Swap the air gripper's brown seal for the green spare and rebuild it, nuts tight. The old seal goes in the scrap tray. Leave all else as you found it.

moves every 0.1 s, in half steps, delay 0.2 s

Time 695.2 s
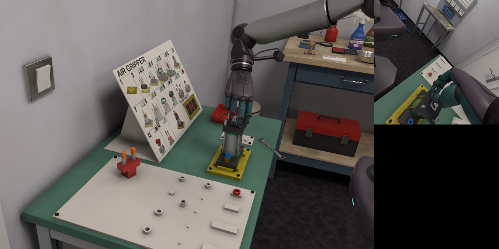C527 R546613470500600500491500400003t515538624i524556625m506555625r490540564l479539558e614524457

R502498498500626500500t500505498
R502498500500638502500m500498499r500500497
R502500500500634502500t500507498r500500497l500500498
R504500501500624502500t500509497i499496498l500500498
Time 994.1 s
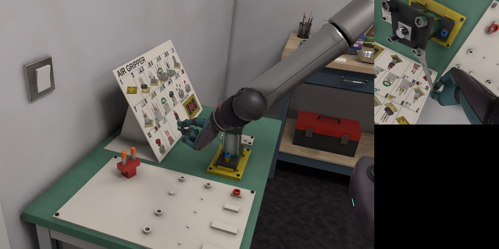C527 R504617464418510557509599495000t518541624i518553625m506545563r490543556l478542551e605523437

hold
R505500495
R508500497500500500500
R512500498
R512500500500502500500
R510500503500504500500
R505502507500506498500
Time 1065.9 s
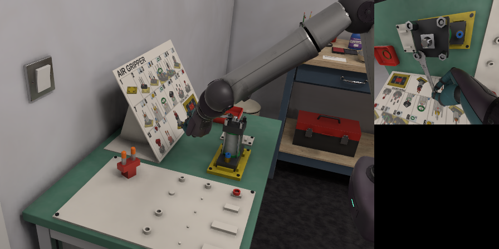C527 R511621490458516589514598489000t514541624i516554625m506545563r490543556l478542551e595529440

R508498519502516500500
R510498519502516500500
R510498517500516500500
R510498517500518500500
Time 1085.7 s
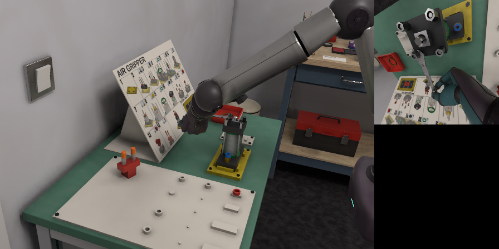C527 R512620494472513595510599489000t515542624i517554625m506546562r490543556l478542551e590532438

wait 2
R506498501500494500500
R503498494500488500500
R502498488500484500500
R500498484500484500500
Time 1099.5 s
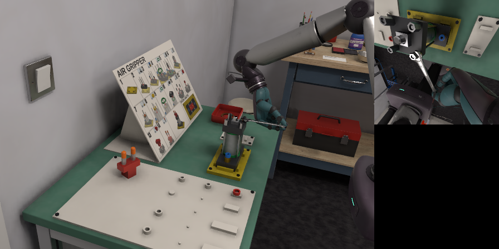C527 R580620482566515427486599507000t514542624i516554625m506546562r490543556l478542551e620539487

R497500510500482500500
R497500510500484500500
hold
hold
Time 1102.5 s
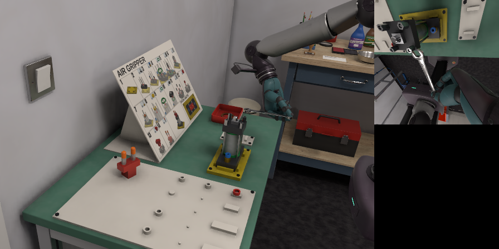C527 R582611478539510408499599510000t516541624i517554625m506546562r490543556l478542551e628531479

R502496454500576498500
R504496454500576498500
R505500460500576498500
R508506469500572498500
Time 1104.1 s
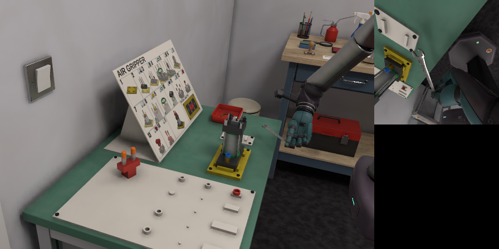C527 R588640486455499411500600499000t516541624i517554625m506546562r490543556l478542551e643540492

hold
hold
hold
hold
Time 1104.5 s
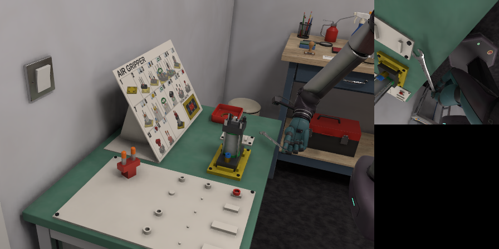C527 R588644487455500411500600499000t516541624i517554625m506546562r490543556l478542551e642542494

hold
R500512500
R500524500502500500500
R500530500
R500528500t500512496
R500524500
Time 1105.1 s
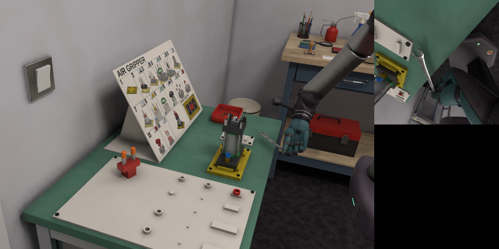C527 R587646487455500411500600500000t516541624i517554625m506546562r490543556l478542551e642544495

R500520498
R500514498
hold
hold
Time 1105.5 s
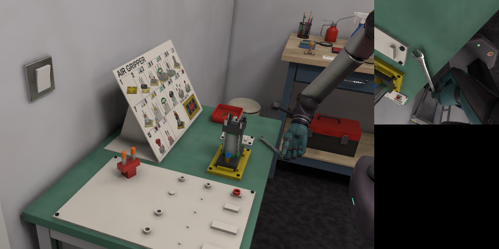C527 R587650487455500411500600500000t516542624i517554625m506546562r490543556l478542551e641546497

hold
hold
Rt500506498i501494498
Rt501500500i500499500
Rt500498500i500502500
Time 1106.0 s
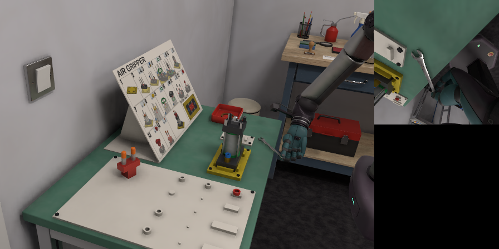C527 R587651487455500411500600500000t516542624i517554625m506546562r490543556l478542551e641546498

Rt500496500i500504500
Rt499489500i499510500m500500502r500499502l500499501
Rt499488500i498511500m500498506r500500504l501497503
Rt499492500i498507500m500499504r500498506l500499504
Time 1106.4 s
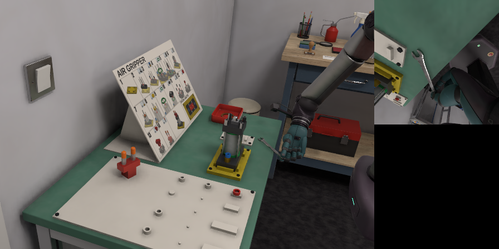C527 R587651487455500411500600500000t516537624i517559625m506546563r490543556l478542551e641546498

Rt500497500i499501500m500499507r500499503l500499503
Rm500501504r500497504l501499506
Rm500501504r500498503
Rm500500502r500499503
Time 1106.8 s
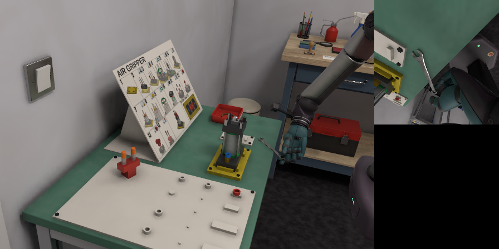C527 R587651487455500411500600500011t515529624i515565625m506544570r490541562l478540555e641546498

Rm500500502r500500502
hold
Rm500500502r500501501
hold
R511498495
R524500487m500499501r500500501
R537494483504500499500
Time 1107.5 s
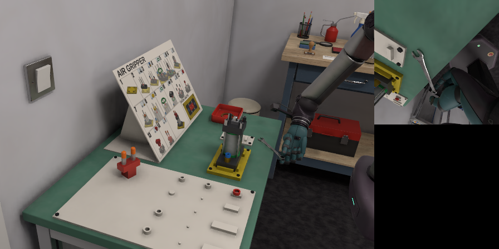C527 R587651487455500411500600500011t515529624i515565625m506544574r490540565l479539559e641546497

R539486481511500495500
R533470482524498489500
R522452487541498481500
R511438489556500473500
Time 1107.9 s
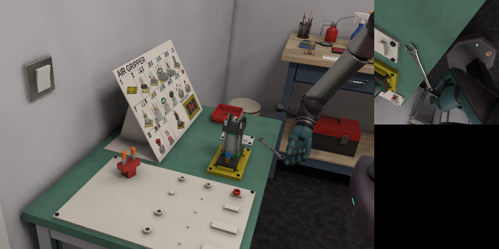C527 R592650485455504411501600503010t515529624i515565625m506543574r490540566l479539559e643541493

R503426492565500468500
R497426494567504464500
R493432495567512462500
R488440496566520460500
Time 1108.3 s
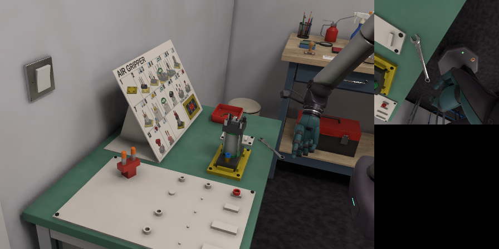C527 R594642484459536416516593532010t515529624i515565625m506543574r490540566l479539559e639523468

R484444498566526460500
R480450499561526462500
R480454499557524465500
R482462502548522470500
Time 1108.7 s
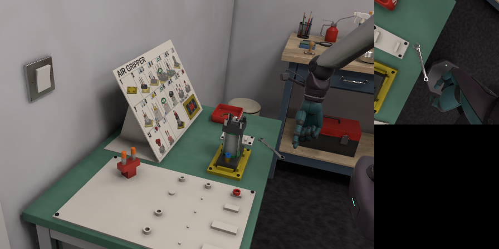C527 R593634484464571440540570559010t515529624i515565625m506543574r490540566l479539559e638515441

R486470502539518477500
R490480503526512485500
R494490501
hold
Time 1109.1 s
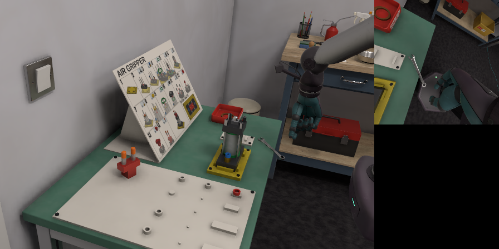C527 R590628485472589465557545569010t515529624i515565625m506543574r490540566l479539559e640515433

hold
hold
hold
hold
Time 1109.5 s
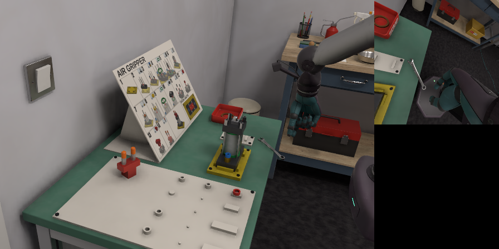C527 R590628485473591469559541569010t515529624i515565625m506543574r490540566l479539559e640515433

hold
hold
R502500502
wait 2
Rt500499500i500502500
Rt500491502i499512502
Rt500476502i499527502
Rt500465500i500534499
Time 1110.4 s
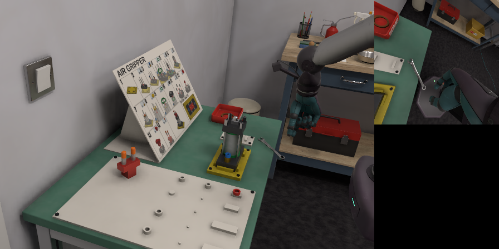C527 R590628485473591469559541569014t515527625i515568626m506543574r490540566l479539559e640515433

Rt500468497i501529496
Rt500480496
Ri500507498
hold
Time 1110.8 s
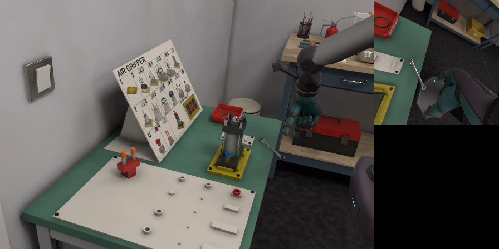C527 R590628485473591469559541569068t515491624i515604624m506543574r490540566l479539559e640515433

hold
R498506504502506496500t500515501i500489502
R493512511507512491500t500517499
R485520520510520485500t500515497i500488501
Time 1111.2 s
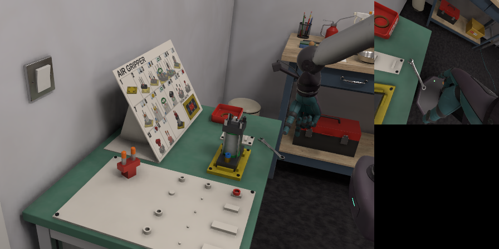C527 R590628486473591469560541569068t515491624i515603624m506543574r490540566l479539559e640515433

R480528528514526482500t500511490i500489493
R478534533517530478500t501511485i500490490e445516582
R475538537519534474500t501511487i501488483
R473538539519536474500t501511491i501490487
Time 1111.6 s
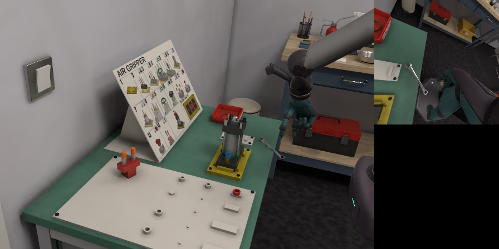C527 R587632490479595478571530563038t516511615i515585620m506543574r490540566l479539559e634516443

R471538539522536473500t501509496i501490492
R473538537521534475500i501490498
R476536533519532476500i500495500
R480530528517528480500t500505500i500495500
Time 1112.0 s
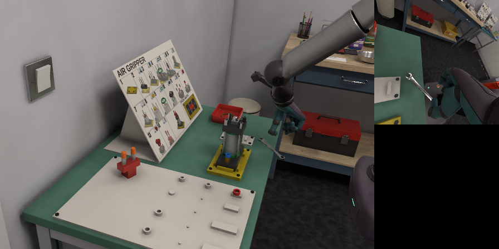C527 R583638496491599491586513550020t517523606i517572608m506543574r490540566l479539559e621521456

R485522522512520485500t500500501i500499500
R492514513509512491500t500499500i501496499m500500499r500500499l500500499
Rt500501500i500497500m499500500r500500499l500500501
Rt500501500i500499500m499500500r500500499
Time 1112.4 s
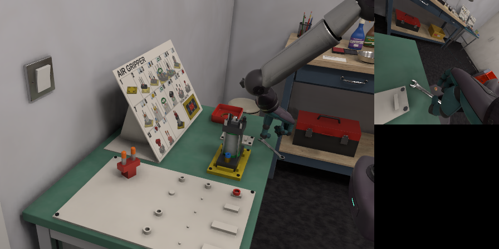C527 R581643501499600500592501539016t517525607i517568608m506543574r490540566l479539559e612527462

Rt500503499i500498499m500500499l500501500
Rt500503500i500499500m501500500r500500501
Rt500502499i500497499r500500501l500500499
Rt501504499i501495499m500500498r500500498l500500498
Rt500501500i500499500m500500501r500501500l500499500
Rt500500501i499502501r500500501
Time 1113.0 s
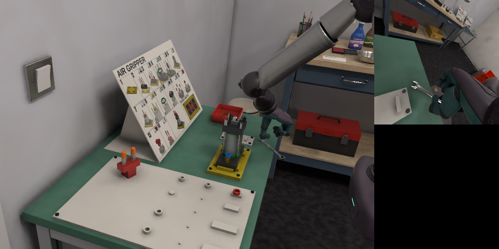C527 R580643501500600501592500538011t517528606i518565607m507543574r490540566l478539559e611527463

Ri499503501r500500501
hold
Rt500499500
hold
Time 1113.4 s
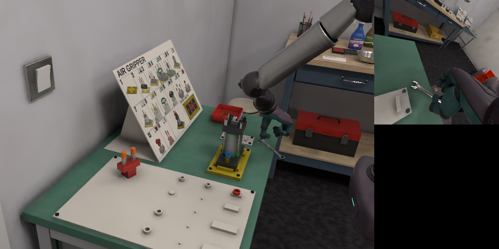C527 R580643501500600501592500538011t517528606i517565607m507543574r490540566l478539559e611527463

hold
R502514500501502496500
R500528500501504494500
R500538500501504492500
R500538500
R502534498501502496500e477522521
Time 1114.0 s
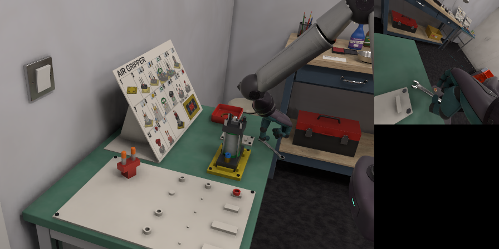C527 R580646501503600501593497537011t517528606i517565607m507543574r490540566l478539559e607529465

R502528498
R502518498500500498500
hold
hold
